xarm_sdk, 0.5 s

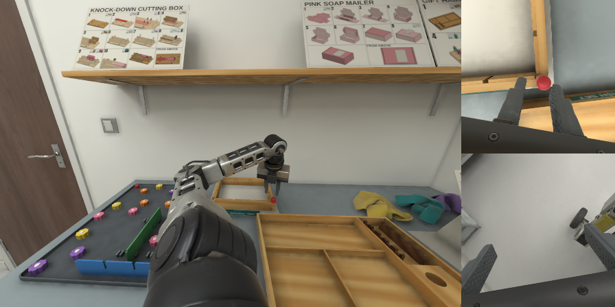R 272 -289 252, -32 -34 -88, -73 68 0, 110. L 314 597 115, 13 21 -97, 85 -52 0, 30. Base. Head 80 18. Camera 56 92 448, 17 94 -31, 98 -17 0
right.set_servo_cartesian([272.0, -289.0, 251.7, 179.7, -27.9, -133.0])
right.set_gripper_position(850)
left.set_servo_cartesian([314.3, 596.9, 114.6, 179.9, -14.2, 58.6])
left.set_gripper_position(235)
base.move(0.0, 0.0, 0.0)
head.move(80.0, 17.9)

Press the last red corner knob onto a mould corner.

right.set_servo_cartesian([272.0, -289.1, 251.9, 179.7, -27.9, -133.0])
left.set_servo_cartesian([230.8, 630.1, 135.2, 180.0, -17.1, 72.4])
head.move(79.9, 17.9)
